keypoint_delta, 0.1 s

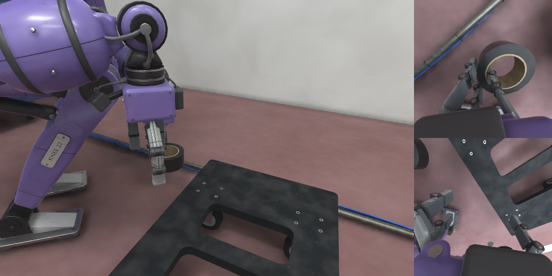R -100 270 412, 0 100 0, 34 0 -94, 128. L -153 432 750, 0 100 0, 65 0 -76, 16. Camera 555, 1 45 89, 100 -3 0

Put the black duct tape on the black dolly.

R500500500 L501495498491499511512500488
